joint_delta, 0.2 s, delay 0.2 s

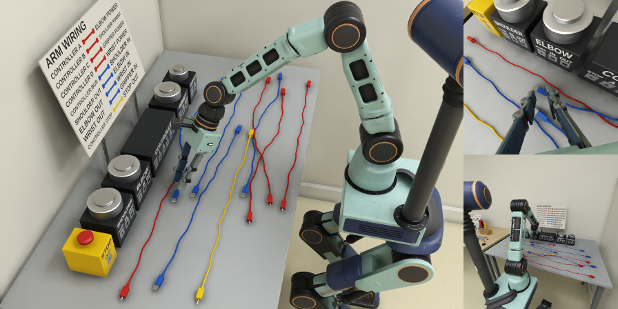R joints -8 19 1 111 36 30 -66, 558 168 66, 34 36 -87, 72 -69 0, 25. Torso joints 206. Base. Camera 188 1059 1055, 17 -71 -68, -97 -24 0

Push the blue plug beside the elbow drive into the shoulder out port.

R576550544423497620316500
